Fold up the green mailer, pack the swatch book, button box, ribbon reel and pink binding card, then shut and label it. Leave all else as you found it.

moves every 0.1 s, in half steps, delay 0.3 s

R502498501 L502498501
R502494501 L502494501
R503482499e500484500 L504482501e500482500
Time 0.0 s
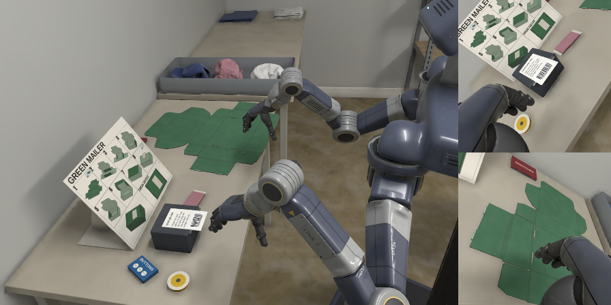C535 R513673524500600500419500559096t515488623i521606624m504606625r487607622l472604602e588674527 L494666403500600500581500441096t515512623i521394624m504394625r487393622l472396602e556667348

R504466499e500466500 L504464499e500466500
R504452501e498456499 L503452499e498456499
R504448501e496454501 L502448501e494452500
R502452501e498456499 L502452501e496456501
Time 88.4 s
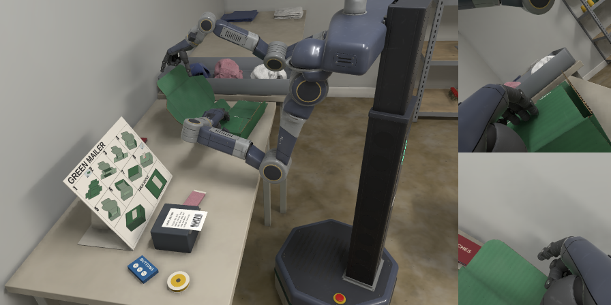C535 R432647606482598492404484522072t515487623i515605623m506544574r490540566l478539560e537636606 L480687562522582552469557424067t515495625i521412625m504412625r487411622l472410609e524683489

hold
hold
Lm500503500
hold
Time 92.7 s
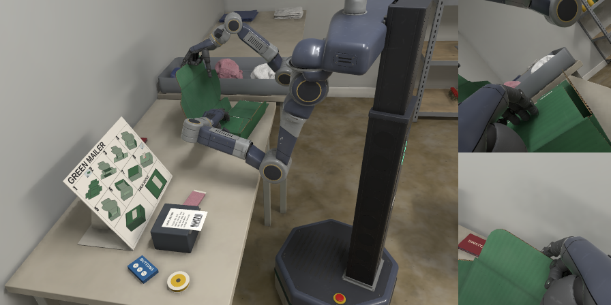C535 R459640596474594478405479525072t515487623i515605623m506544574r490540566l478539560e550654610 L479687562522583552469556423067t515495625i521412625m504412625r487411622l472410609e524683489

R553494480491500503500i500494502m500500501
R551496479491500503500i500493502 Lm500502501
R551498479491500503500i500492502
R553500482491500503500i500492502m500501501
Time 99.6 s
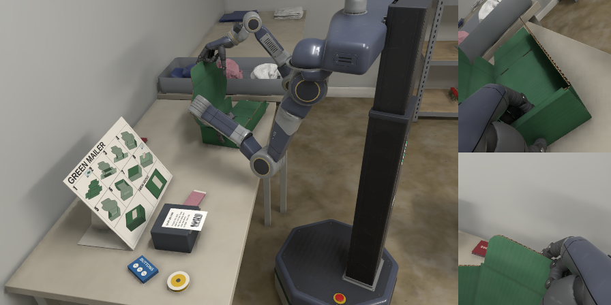C535 R470638593468590470407477529070t515487623i515600625m506544574r490540566l478539560e555662608 L478699560502600504461505408021t516463622i521427625m504427625r488425622l473418609e517681492

L502496501t501484494i499514497m500507498r500502500
Lt502483493r500502500
Lt502481492i500515496m500507498r500502500l500501500
Lt502480492r500502500
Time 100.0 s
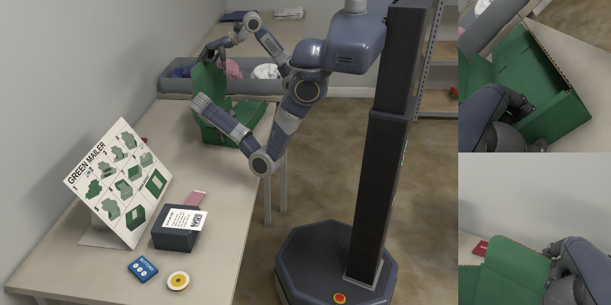C535 R470638593468590470407477529069t515487623i515600625m506543575r490540566l478539560e555662608 L478699561500600500462501408020t516463622i521428625m504428625r488428621l473418609e516680493

hold
Lt502478490i499516496m500508498r500502500l500501500
Lt502477490i499517496r500503500
Lt503476489i499518495l500501500
Lt503475488m500509498r500503499l500501500
Lt503473487i500519494r500504499l500501500
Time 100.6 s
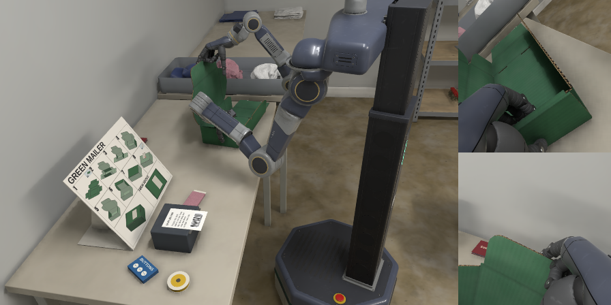C535 R470638593468590470407477529069t515487623i515600625m506543575r490540566l478539560e555662608 L478699561500600501462501408019t516463622i521429625m504428625r487429621l473419609e516680493

hold
Lt503472486i499519495m501509497l500501500
hold
Ri500492502m499502501
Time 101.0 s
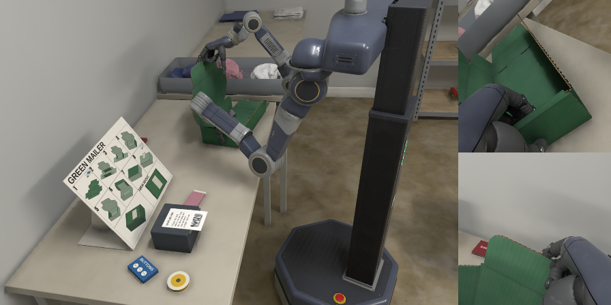C535 R470638593468590470407477529069t515487623i515600625m506543575r490540566l478539560e555662608 L478699561500600501461501408017t516462622i521430625m504430625r487431621l473420609e516680493

Li500518495m500508498r500503500l500501500
hold
Rm500502502
Lt503475487r500503500l500501500
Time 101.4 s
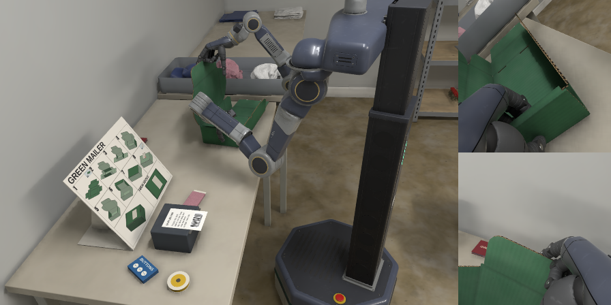C535 R470638594469590470407477529069t515487623i516600625m506544574r490540566l478539560e555662608 L478699561500600501462501408011t516459621i521433625m504432624r487433621l473421609e516680493

hold
Li499516495m500506499r500503500l500501500
hold
Lt502477488i499517495m500506498r501503499l500502500
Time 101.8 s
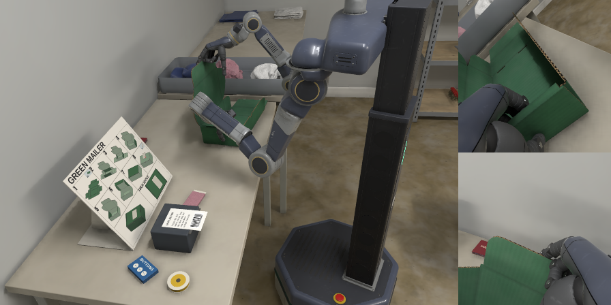C535 R470638593469590470407477529069t515487623i516600625m506544574r490540566l478539560e555662608 L478699561501600501462501408005t517456621i522436625m504435624r487435621l472422609e516680493

Li499517494m500506497r501504499
hold
hold
Rm500501503 Lt502477488m501506498r500503499l500502500
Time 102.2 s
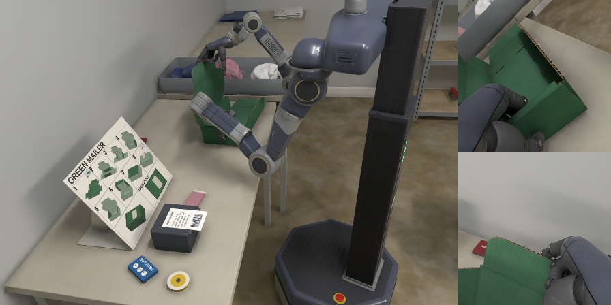C535 R470638593469590470407477529069t515487623i516600625m506544574r490540566l478539560e555662608 L478699561500600501462501408003t517455621i522437625m504436624r488437621l472424609e516680493

Ri499492502
hold
Li498518494m500507498l500502500
hold
Rm500502501
Lt502476487m500508497r500504499l500502500
hold
Ri500491502
Rm500502502 Ll500502500
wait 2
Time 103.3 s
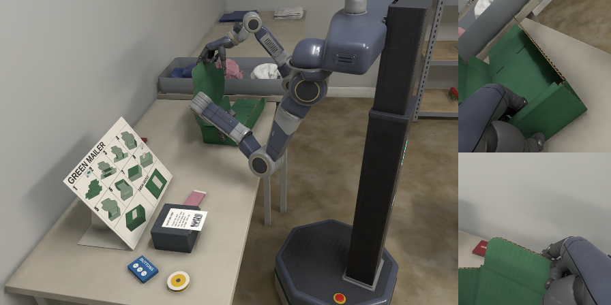C535 R470638593469590470407477529069t515487623i515600625m506543574r490540566l478539560e555662608 L478699561500600500461501408003t516455621i520437625m504437625r487437621l472431609e516680493

Ll500502500
Ri501491502
hold
Ll500502500
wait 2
Lt502476487l501503500
Rm500503502
hold
Lr501505498l500502499
hold
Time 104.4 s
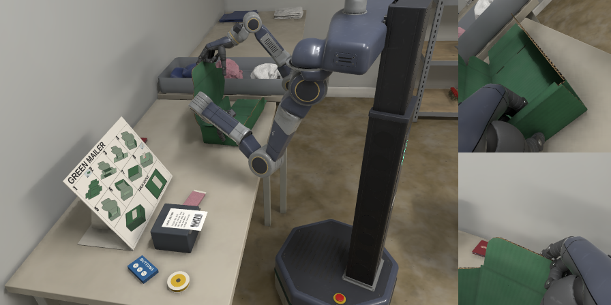C535 R470638593469590470407477529069t515487623i515600625m506544574r490540566l478539560e555662608 L478699561500600500461501408003t516455621i520437625m504437625r487437621l473435609e516680493

L500500500
L501506498
Rm499502503 L501510498
L503512499i500518493r500504499
L503514499
L501518498
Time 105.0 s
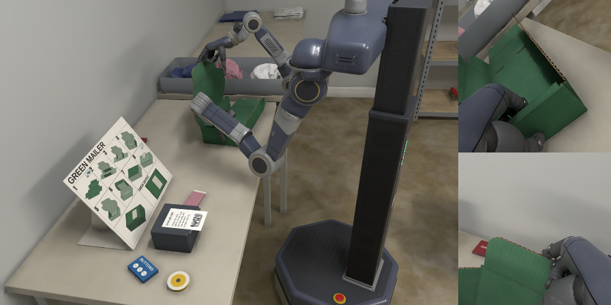C535 R470638593468590470407477529070t515487623i515600625m506544574r490540566l478539560e555662608 L478700561500600501461501408003t516455621i520437625m504437625r488437621l473437608e517680492

L501520498
hold
Rm500502503 Lt503475487i499518493m501508497r500503499
hold
